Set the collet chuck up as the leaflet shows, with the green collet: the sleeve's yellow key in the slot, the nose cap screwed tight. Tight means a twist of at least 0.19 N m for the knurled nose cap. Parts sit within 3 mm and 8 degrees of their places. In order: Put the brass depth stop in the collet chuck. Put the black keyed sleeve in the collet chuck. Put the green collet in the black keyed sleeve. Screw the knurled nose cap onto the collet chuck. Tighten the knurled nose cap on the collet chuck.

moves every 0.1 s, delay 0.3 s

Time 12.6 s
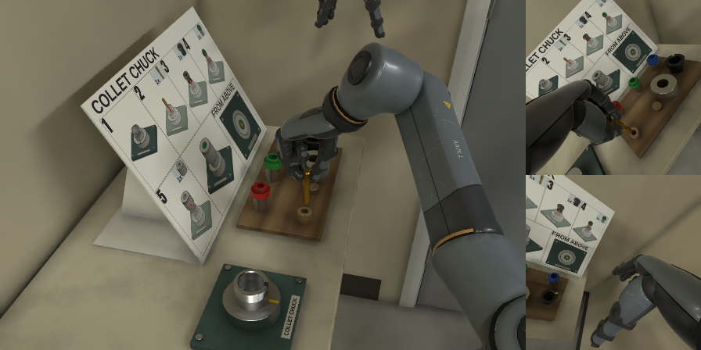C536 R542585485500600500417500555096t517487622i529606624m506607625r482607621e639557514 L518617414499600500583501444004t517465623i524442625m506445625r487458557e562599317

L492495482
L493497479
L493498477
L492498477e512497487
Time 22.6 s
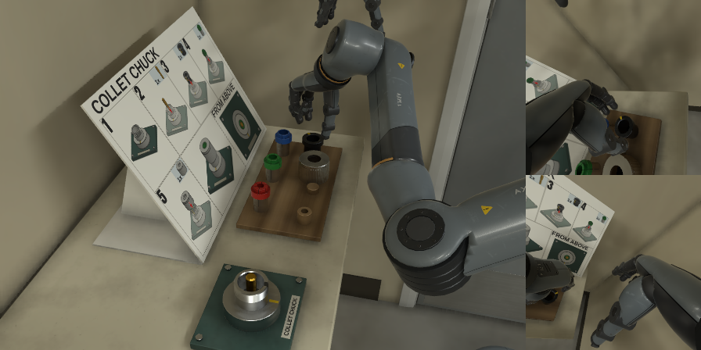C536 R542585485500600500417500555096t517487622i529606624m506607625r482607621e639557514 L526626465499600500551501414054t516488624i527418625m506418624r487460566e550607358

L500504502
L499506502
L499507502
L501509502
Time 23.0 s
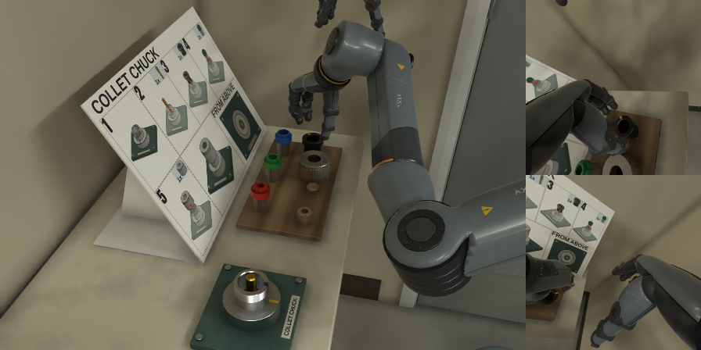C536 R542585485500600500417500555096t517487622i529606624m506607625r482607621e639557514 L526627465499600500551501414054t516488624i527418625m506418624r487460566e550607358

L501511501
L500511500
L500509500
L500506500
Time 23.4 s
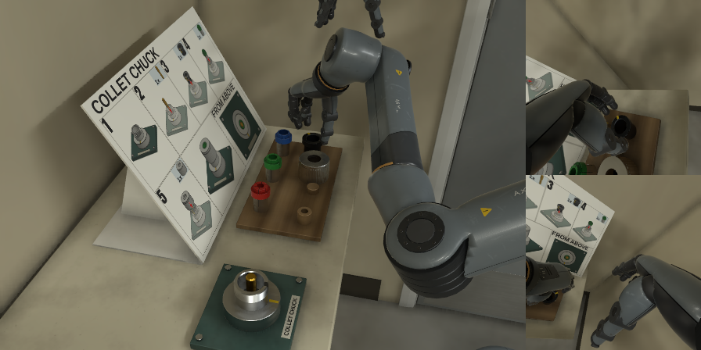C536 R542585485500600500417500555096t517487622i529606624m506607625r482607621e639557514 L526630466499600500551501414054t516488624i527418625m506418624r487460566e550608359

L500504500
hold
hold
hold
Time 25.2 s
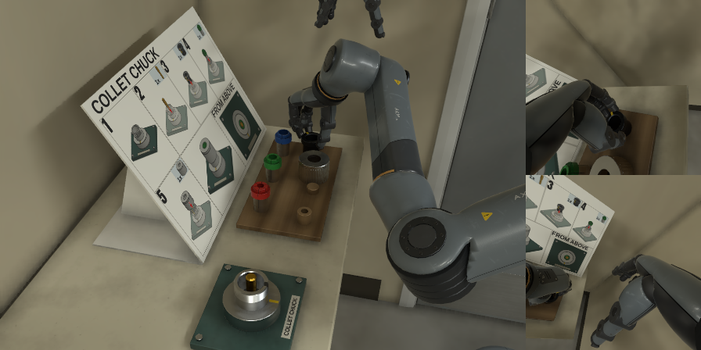C536 R542585485500600500417500555096t517487622i529606624m506607625r482607621e639557514 L525634466499600500551501414035t516478623i526426625m506426624r487460561e551610358

L501493501t502483496m500508498r500499498
L500487501
L501482500
L501477498r500498499
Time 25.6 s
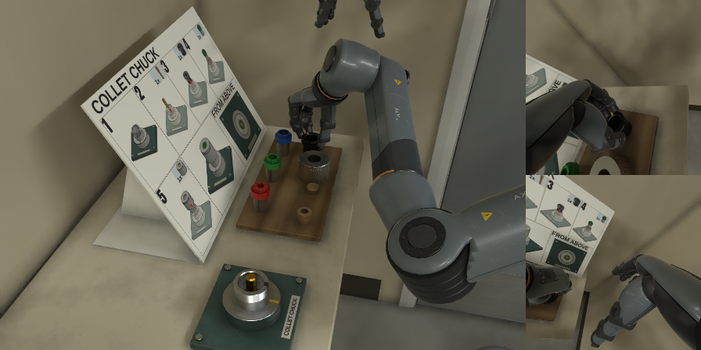C536 R542585485500600500417500555096t517487622i529606624m506607625r482607621e639557514 L526634466499600500551501414035t516478623i526427624m506426624r487460559e551610358

L500474497
L498475494500503500500
L496479488500507500500
L494484482500510499500
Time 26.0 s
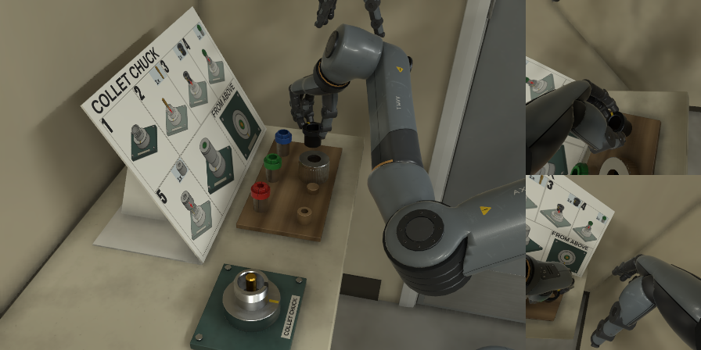C536 R542585485500600500417500555096t517487622i529606624m506607625r482607621e639557514 L526627466499600500552501414035t516478623i526427624m506426624r487458557e550607359

L493488478500513499500
L492492475500514500500
L491495474500515500500
L492496474500517500500
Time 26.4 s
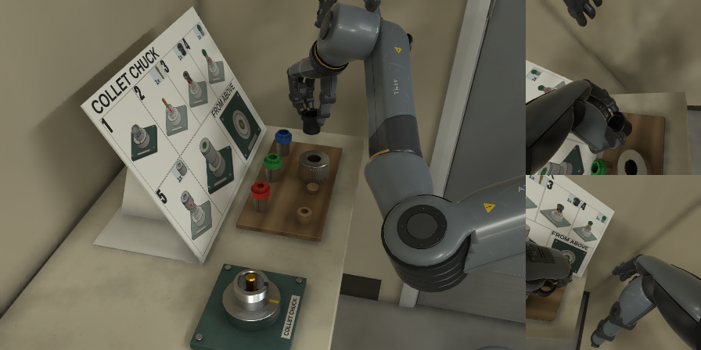C536 R542585485500600500417500555096t517487622i529606624m506607625r482607621e639557514 L524618461500600500543501410035t516478623i526427624m506426624r486457556e548603356

L492498475500517500500
L493500475499517500500e501492482
L493500474499518500500
L493499473500518499500
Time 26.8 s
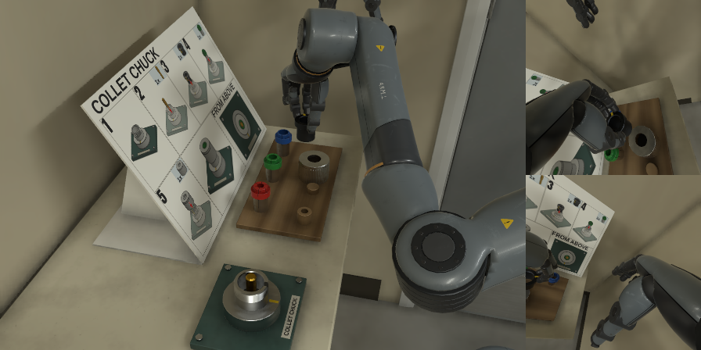C536 R542585485500600500417500555096t517487622i529606624m506607625r482607621e639557514 L520615450499600501521501402035t516478623i526427624m506426624r486457556e549601346

L493499473500518499500
L493499473499518500500
L492499474499518500500
L492499474500517500500
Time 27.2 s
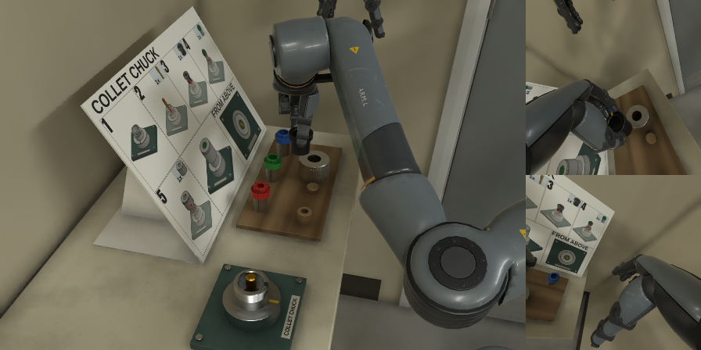C536 R542585485500600500417500555096t517487622i529606624m506607625r482607621e639557514 L517616439500600501494501400035t516478623i526427624m506426624r486457556e549598339

L492498474500517500500
L492498473499518499500
L491498473499518500500
L491499473500518500500
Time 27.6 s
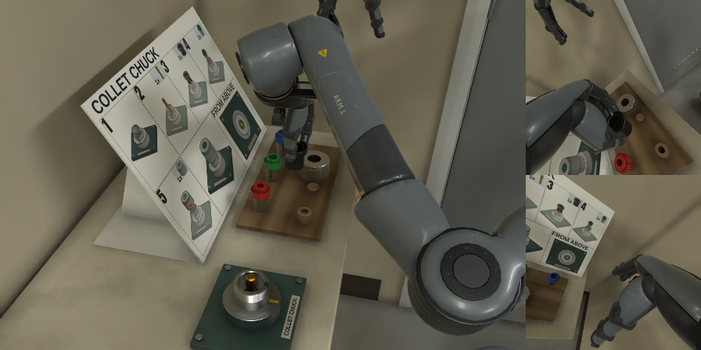C536 R542585485500600500417500555096t517487622i529606624m506607625r482607621e639557514 L514615427500600501467501406035t516478623i526427624m506426624r486457556e550597336

L492499474500518500500
L493499474499518500500e497491501
L493499474499518500500e496485499
L493499474499518500500e497483497
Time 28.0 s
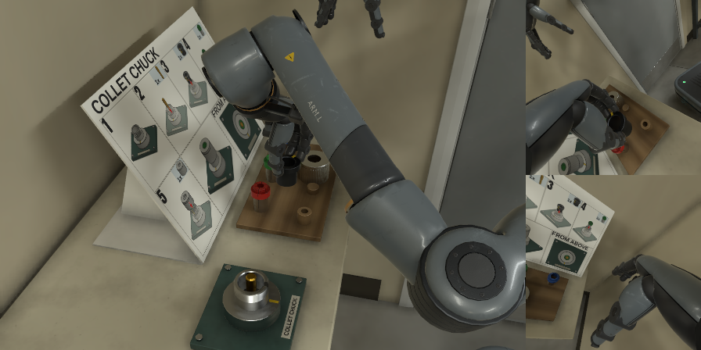C536 R542585485500600500417500555096t517487622i529606624m506607625r482607621e639557514 L510615415500600501443501418035t516478623i526427624m506426624r486457556e549595335

L493498473499517500500e497481496
L493498473499517500500e497481497
L492498473500518500500e497485500
L492498474500518500500e497481500
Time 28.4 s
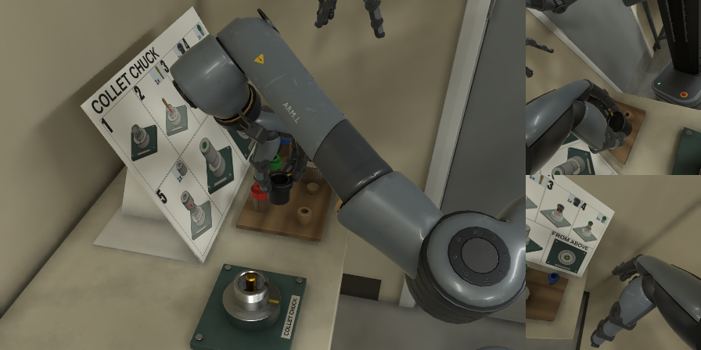C536 R542585485500600500417500555096t517487622i529606624m506607625r482607621e639557514 L507615403500600501422501437035t516478623i526427624m506426624r486457556e548589335

L493498476499518500500e498471498
Re500500500 L493498475499518500500e499462498
Re500501500 L492498474500518500500e500461500
L491499473500517501500e500465502
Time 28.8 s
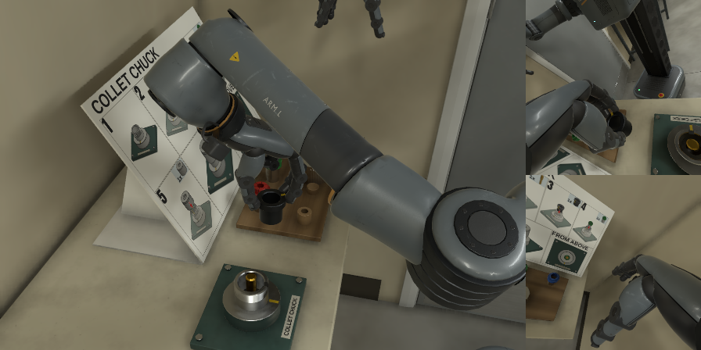C536 R542585485500600500417500555096t517487622i529606624m506607625r482607621e639557514 L503614392501600501408501460035t516478623i526427624m506426624r486457556e547581333

L492500474499517501500e501469504
L493501475499516500500e502474505
L494501476500513500500e502480503
L495501480500510500500e502487502
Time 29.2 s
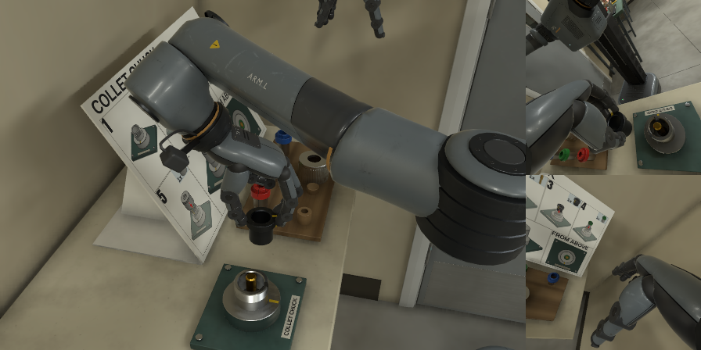C536 R542585485500600500417500555096t517487622i529606624m506607625r482607621e639557514 L499614380500600501401500487035t516478623i526427624m506426624r486457556e547565333

L497502485499507500500e500493502
L498501491499504500500e500497501
Le500499500
hold
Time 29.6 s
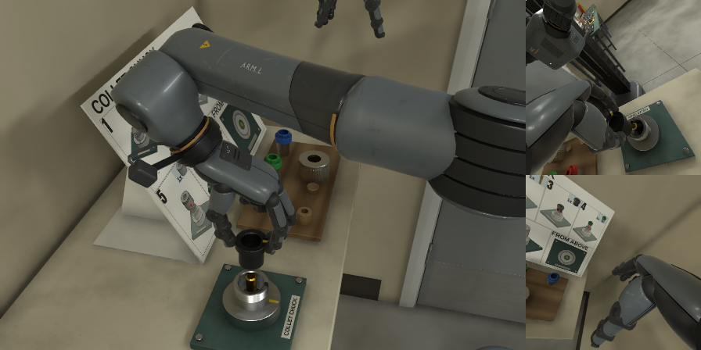C536 R542585485500600500417500555096t517487622i529606624m506607625r482607621e639557514 L496615370501600501400500507035t516478623i526427624m506426624r486457556e548557335

L501500500
hold
hold
L500500500500501500500
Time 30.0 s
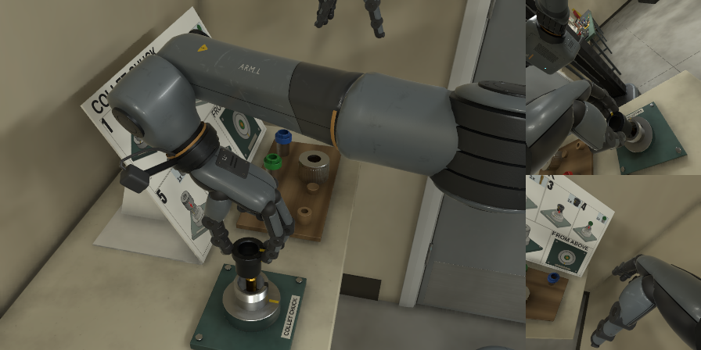C536 R542585485500600500417500555096t517487622i529606624m506607625r482607621e639557514 L496615368501600500401501511035t516478623i526427624m506426624r486457556e548556335

L500501500
L501502500500501500500
L501502500499501500500
L502502499499502500500
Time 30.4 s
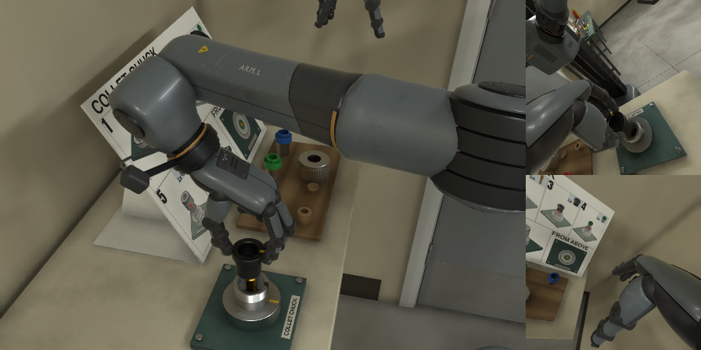C536 R542585485500600500417500555096t517487622i529606624m506607625r482607621e639557514 L496615367501600500401501512035t516478623i526427624m506426624r486457556e548556335

L502504500
L501505500500501500500
L500504500
L500504500
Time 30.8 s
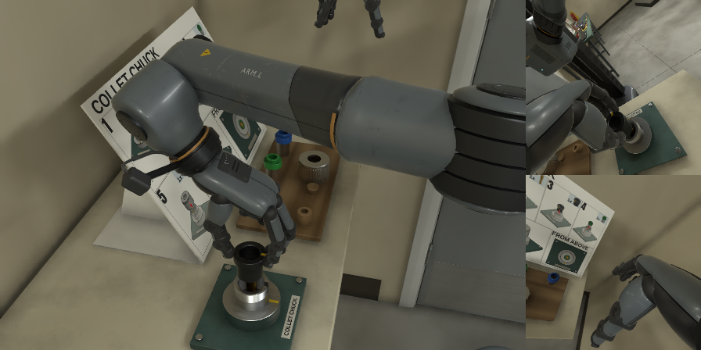C536 R542585485500600500417500555096t517487622i529606624m506607625r482607621e639557514 L496617367501600499401501514035t516478623i526427624m506426624r486457556e548556335

L500504501
hold
L501501500
hold
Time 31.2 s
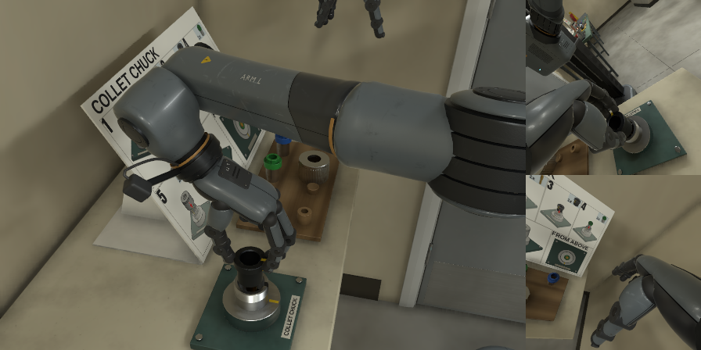C536 R542585485500600500417500555096t517487622i529606624m506607625r482607621e639557514 L496619367501600499401501514035t516478623i526427624m506426624r486457556e548557335

hold
hold
hold
L500500500
L500502500
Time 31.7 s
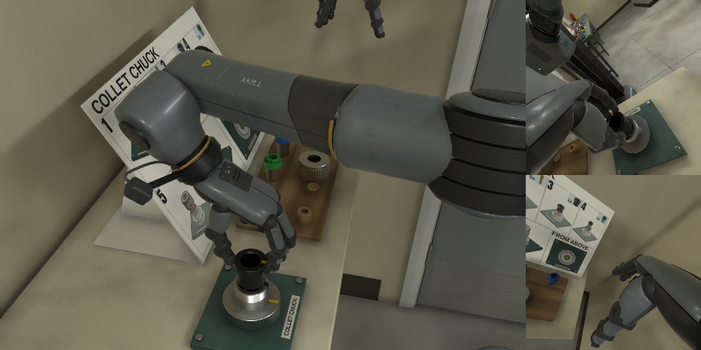C536 R542585485500600500417500555096t517487622i529606624m506607625r482607621e639557514 L496620367501600499401501514035t516478623i526427624m506426624r486457556e547557335

L500503500
L500503500
L500504500
L500505500
L500504500
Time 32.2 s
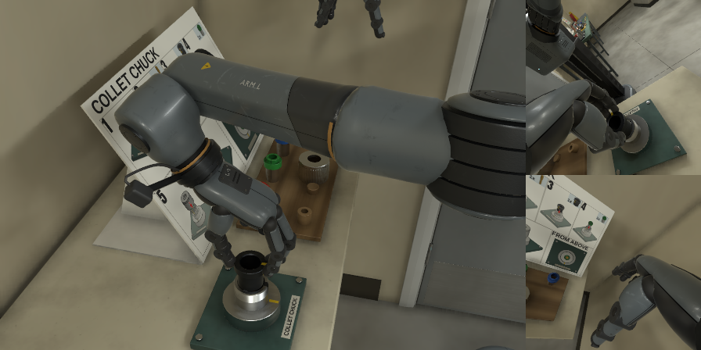C536 R542585485500600500417500555096t517487622i529606624m506607625r482607621e639557514 L496621367501600499401501514035t516478623i526427624m506426624r486457556e547558335

L500504500
L500505500
L500505500t501484497m500509497
L500504500
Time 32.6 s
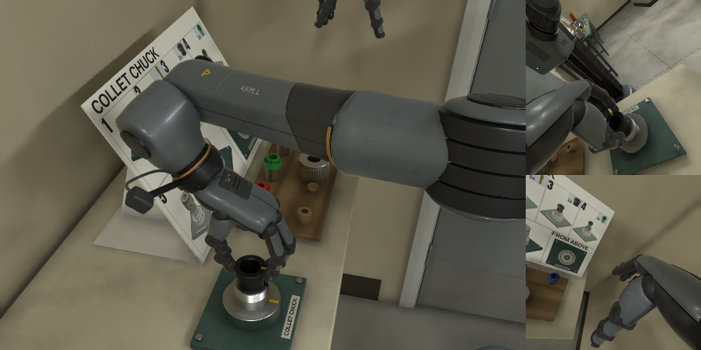C536 R542585485500600500417500555096t517487622i529606624m506607625r482607621e639557514 L496623367501600499401501514035t516478623i526427624m506426624r486457556e547559335

L500503499
L500503499
L500503500
L500503500
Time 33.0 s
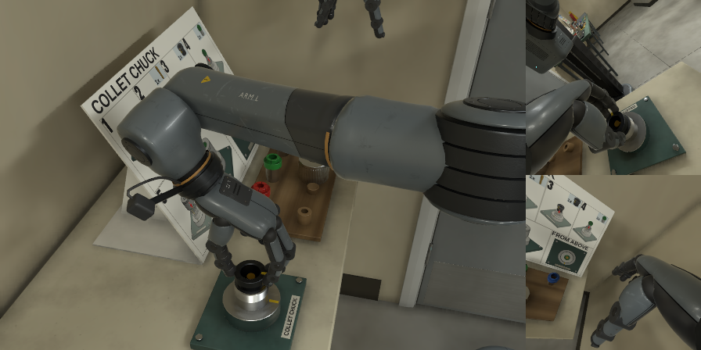C536 R542585485500600500417500555096t517487622i529606624m506607625r482607621e639557514 L496625367501600499401501514035t516479623i526427624m506427624r486457556e547560335

L500503500
hold
hold
L500501500t501487497i500507499m500506498
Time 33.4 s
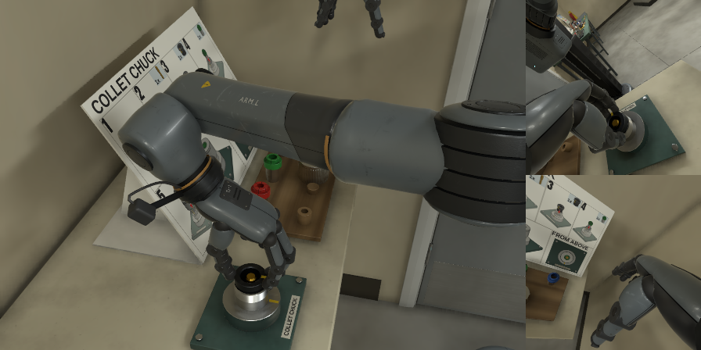C536 R542585485500600500417500555096t517487622i529606624m506607625r482607621e639557514 L496627367501600499401501514035t516479623i526427624m506427624r486457556e547560335

Lt500496500i500502500m500502500
Lt500501500i500499500m500499500
Lt500501500i500499500
Lt500501500i500498500m500498500
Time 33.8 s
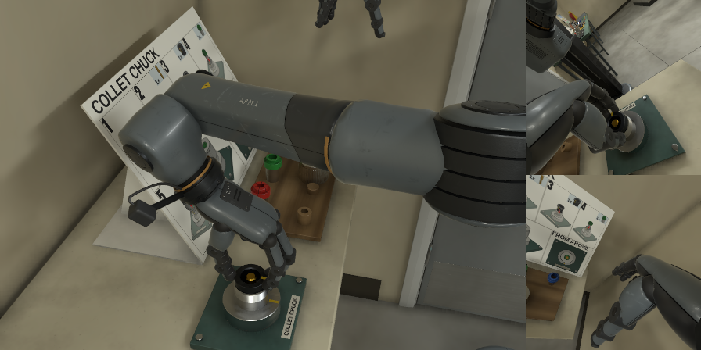C536 R542585485500600500417500555096t517487622i529606624m506607625r482607621e639557514 L496627367501600499401501514036t516479623i526427624m506427624r486457556e547560335

Lt500502500i500498500m500498500
Lt500507500i501494500m500494500r500501502
Lt501506500r500501505
Lt501504500i500497500m500497501r500503506
Lr500502506
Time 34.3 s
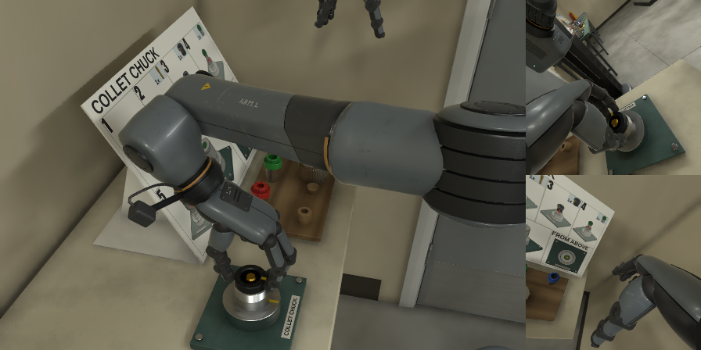C536 R542585485500600500417500555096t517487622i529606624m506607625r482607621e639557514 L496627367501600499401501514040t516481624i526424625m506424624r486457556e547560335

Lr500501505
Lr500500504
hold
hold
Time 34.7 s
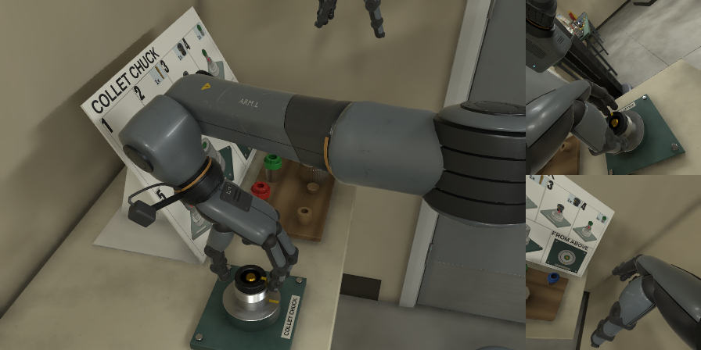C536 R542585485500600500417500555096t517487622i529606624m506607625r482607621e639557514 L496627367501600499401501514051t517487624i527420625m506419625r487460562e547560335

L500495500t500498500i500501500m500501500
L500490501t501492499i500504500m500504499r500500499
L501484501t500497500i500501500m500502500r500500501e501492500
L502481502500498500500t500491499i500505500m500505499r500500499e502489500
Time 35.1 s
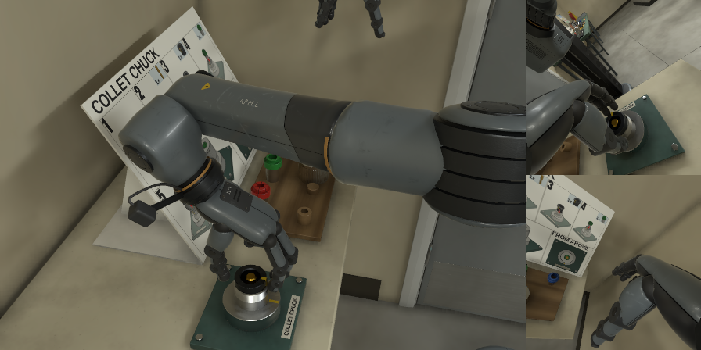C536 R542585485500600500417500555096t517487622i529606624m506607625r482607621e639557514 L496627367501600499401501514051t517487624i527420625m506420625r487460566e547560335

L503482507500493500500t500502500i500499500m500499500r500500501e502493499
L503486512500489500500t500503500i500499500m500499500e500496501
L502491516501486500500i500498500
L502495518501483500500
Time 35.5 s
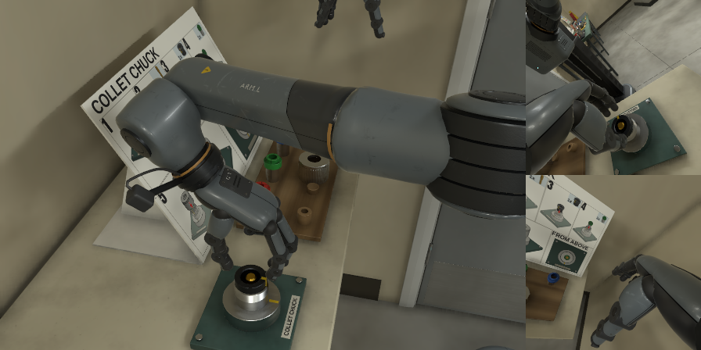C536 R542585485500600500417500555096t517487622i529606624m506607625r482607621e639557514 L496621368501600499401501513042t517481623i526423625m506423624r487460566e547557335

L501498519500482500500
L501499518500482500500
L502500518501481500500
L503500517501481500500
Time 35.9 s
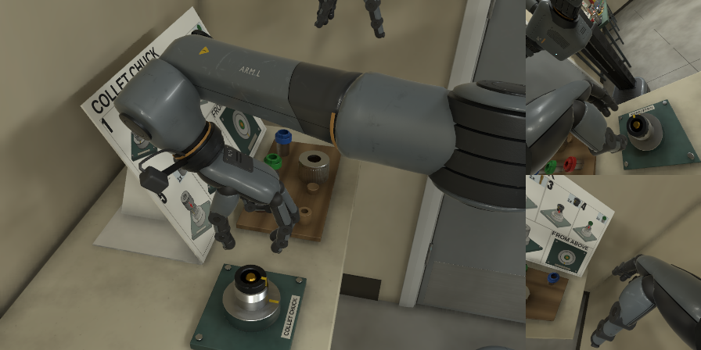C536 R542585485500600500417500555096t517487622i529606624m506607625r482607621e639557514 L498617374501600500400501492045t517484623i526422625m506422624r487460567e548556335

L504500516500482500500
L504500517500482500500
L503500517501482500500e504495494
L502500517501482500500
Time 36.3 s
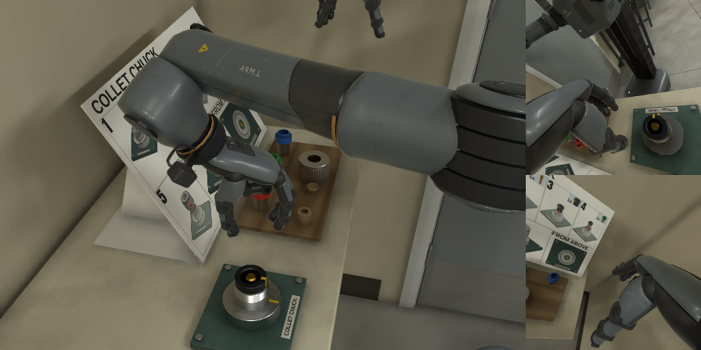C536 R542585485500600500417500555096t517487622i529606624m506607625r482607621e639557514 L498617382501600500407501464046t517484623i526422625m506422624r487460567e548556334

L501500517500482500500
L500500517500482500500
L501500517501482501500
L501501517501482501500
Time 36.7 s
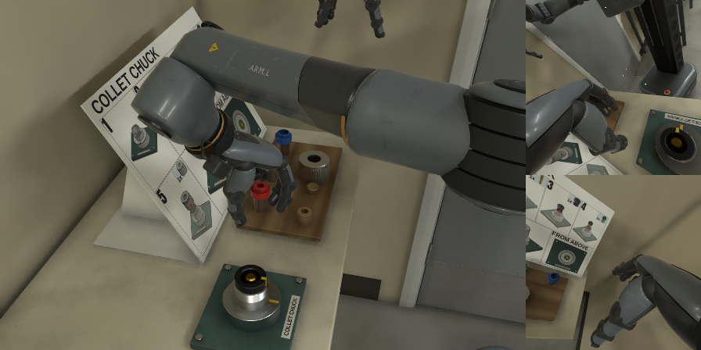C536 R542585485500600500417500555096t517487622i529606624m506607625r482607621e639557514 L500617390501600500420501440046t517484623i526422625m506422624r487460567e550554332

L501501517500482500500
L502501518500482500500
L502501517501482500500
L503500517501482500500e505492495
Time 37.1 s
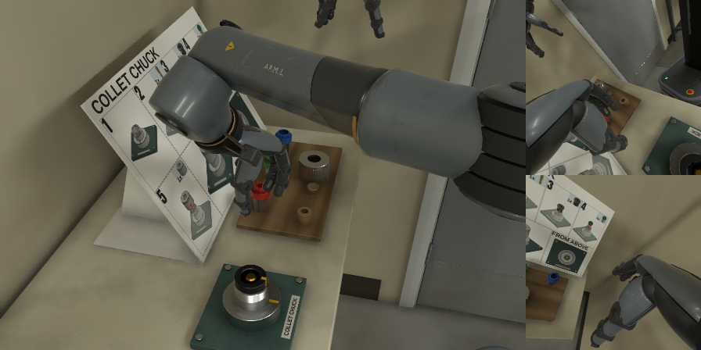C536 R542585485500600500417500555096t517487622i529606624m506607625r482607621e639557514 L500617398500600500440500420046t517484623i526422625m506422624r487460567e551554329

L503500517500482501500e505493495
L503500517500482501500e505496494
L503500517501482500500e504496495
L503499517501482500500
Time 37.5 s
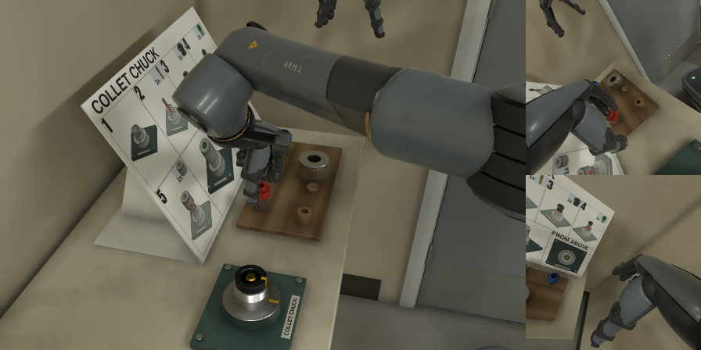C536 R542585485500600500417500555096t517487622i529606624m506607625r482607621e639557514 L501618405501600500464501407046t517484623i526422625m506422624r487460567e553552327

L503500518500482500500
L502501518500482500500
L502501517500482501500
L503501516500481501500
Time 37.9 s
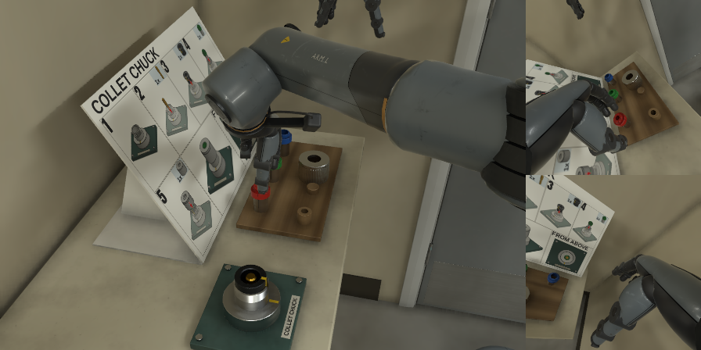C536 R542585485500600500417500555096t517487622i529606624m506607625r482607621e639557514 L502618413500600501491501400046t517484623i526422625m506422624r487460567e554550325

L503500517500481500500
L504499518500482500500
L503499518501482501500
L503500517501482500500e498495508
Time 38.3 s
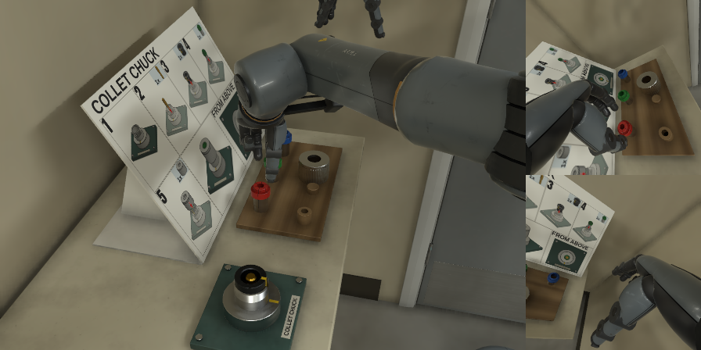C536 R542585485500600500417500555096t517487622i529606624m506607625r482607621e639557514 L503618421500600500519500402046t517484623i526422625m506422624r487460567e555548326

L502501517500482500500
L501501518500481500500
L501501518500481500500
L501502518500482501500
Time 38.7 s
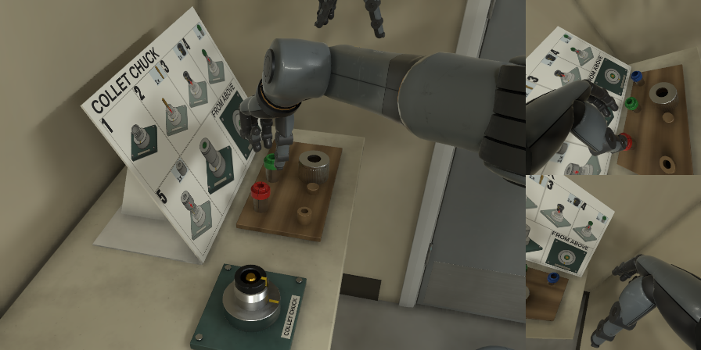C536 R542585485500600500417500555096t517487622i529606624m506607625r482607621e639557514 L504618428500600500545500411046t517484623i526422625m506422624r487460567e554546329

L502503518501483501500
L502505516501484500500
L501509514500487500500
L501512512500491500500
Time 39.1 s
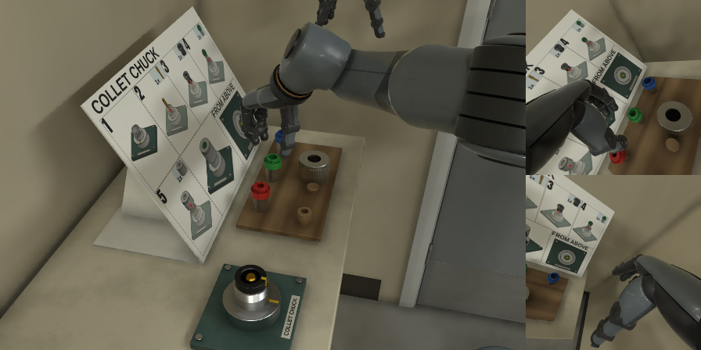C536 R542585485500600500417500555096t517487622i529606624m506607625r482607621e639557514 L505618436500600500568500427046t517484623i526422625m506422624r487460567e550546336

L501511509500494500500
L501509506
L501505504500499500500
L500501501
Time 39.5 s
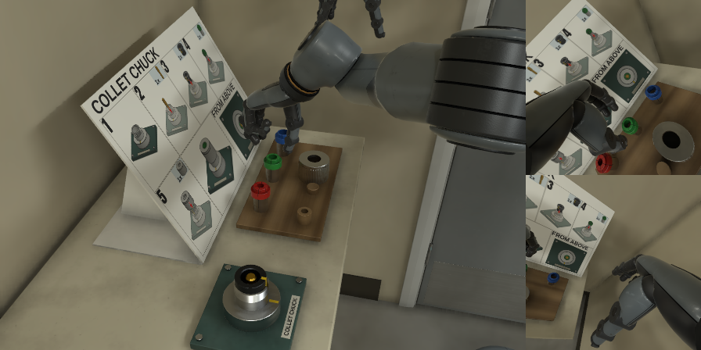C536 R542585485500600500417500555096t517487622i529606624m506607625r482607621e639557514 L505622443500600500581500442046t517484623i526422625m506422624r487460567e547548343

hold
hold
L501501500
L501503501
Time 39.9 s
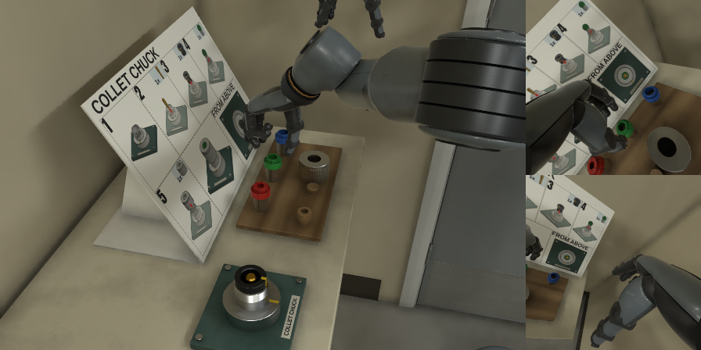C536 R542585485500600500417500555096t517487622i529606624m506607625r482607621e639557514 L505625445500600500583500444046t517484623i526422625m506422624r487460567e546549346

L502506501
L502509501e499500503
L502511501
L501511501
L501511500
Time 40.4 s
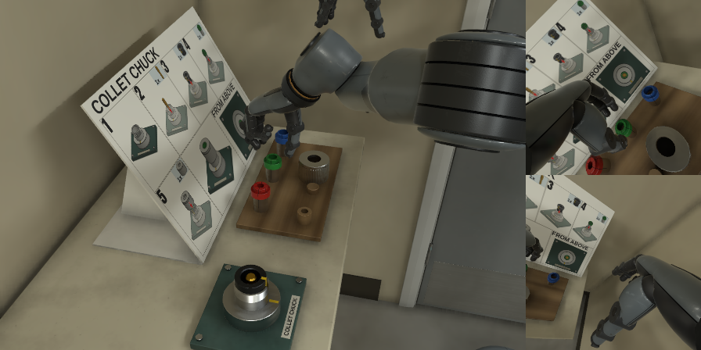C536 R542585485500600500417500555096t517487622i529606624m506607625r482607621e639557514 L506626445500600500583500444046t517484623i526422625m506422624r487460567e546550346

L501509500
L501506500
L500504500
L500502500
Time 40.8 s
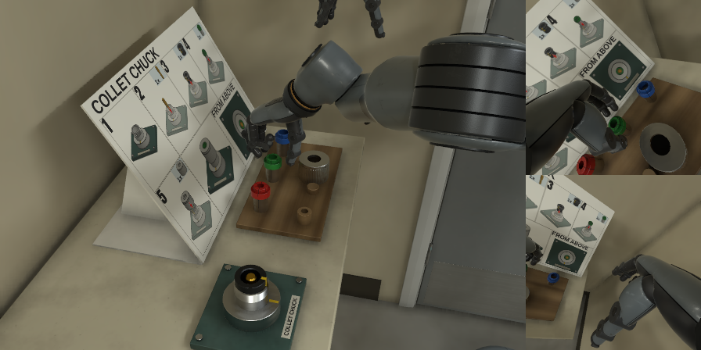C536 R542585485500600500417500555096t517487622i529606624m506607625r482607621e639557514 L506631445500600500583500444046t517484623i526422625m506422624r487460567e545551347

L500501500
hold
hold
Lt500498500i500503500m500502500
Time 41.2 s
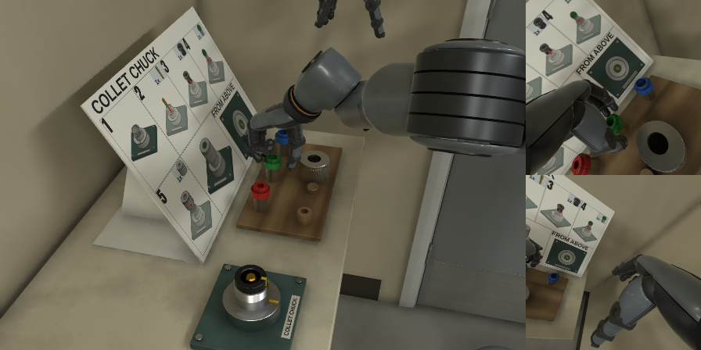C536 R542585485500600500417500555096t517487622i529606624m506607625r482607621e639557514 L506633445500600500583500444046t517484623i526422625m506422624r487460567e545552348

L500499500t500495500i500502500r500500499
Lt500498500r500499500
Lt500495500i500502500m500502500r500500499
L500499499t500501500i500501500m500501500r500500501
L499499499
L499499498
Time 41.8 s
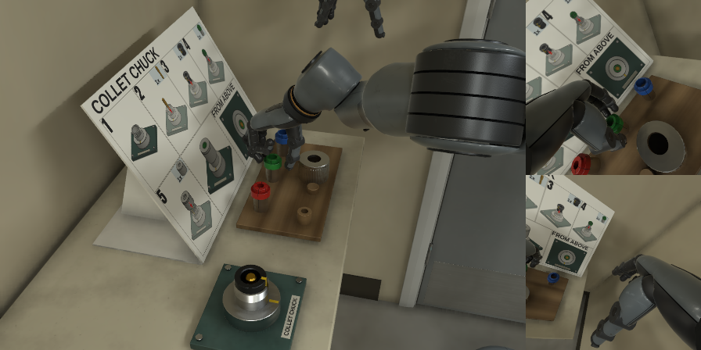C536 R542585485500600500417500555096t517487622i529606624m506607625r482607621e639557514 L506633445500600500583500444041t517481623i526424625m506424624r487460567e545552348

L499499499
L499500499r500500499
L499500500
hold
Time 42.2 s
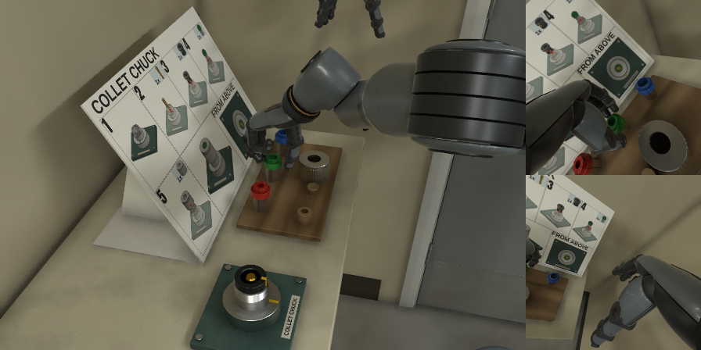C536 R542585485500600500417500555096t517487622i529606624m506607625r482607621e639557514 L506633445500600500583500444040t517482623i526425625m506425624r487460567e545552347

hold
Lt500498500i500503500m500502500
Lt500492500i499508500m500508500
Lt500488500i499511500m500512500
Lt500499500i500501500m500501500
Lt501496499i500501499m500500499r500500499
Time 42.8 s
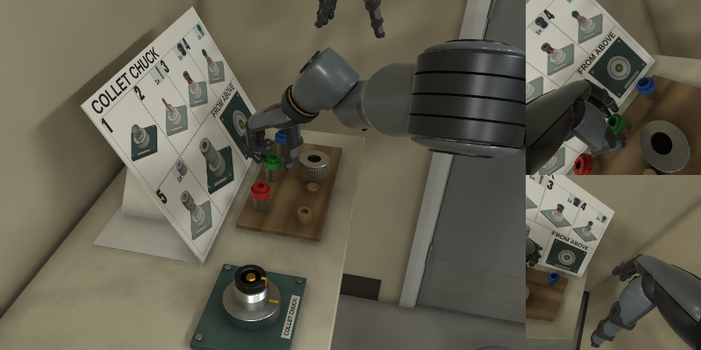C536 R542585485500600500417500555096t517487622i529606624m506607625r482607621e639557514 L506633445500600500583500444040t517482623i526425625m506425624r487460566e545552347

Lt501489497i500504498m500502498r500500497
Lt501486497i500506499m500505498
Lt501488497i500506499r500500497
Lt501487497i499509498m500507498r500500497
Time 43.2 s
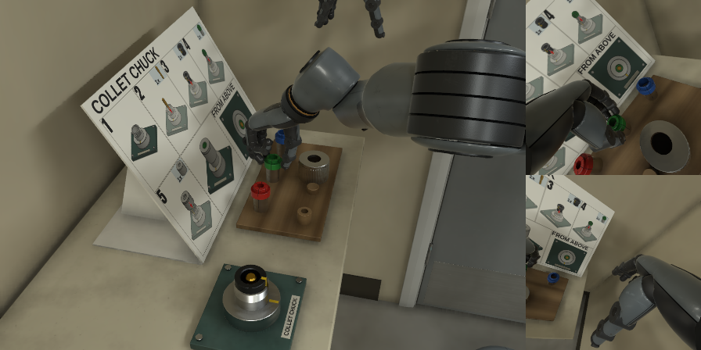C536 R542585485500600500417500555096t517487622i529606624m506607625r482607621e639557514 L506633445500600500583500444030t517477624i526430625m506430624r487460566e545552347

Lm500508498r500500497
Lr500500497
L500499500t501487497m500507498r500500497
L500496500
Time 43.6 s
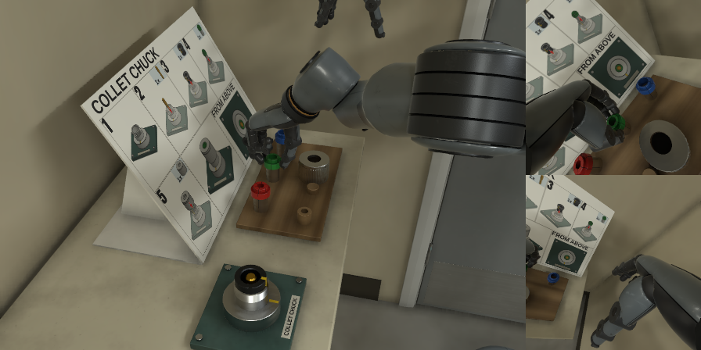C536 R542585485500600500417500555096t517487622i529606624m506607625r482607621e639557514 L506633445500600500583500444026t517474623i526431625m506431624r487460562e545552347

L499492500
L499485499r500499498
L500480499
L501476499
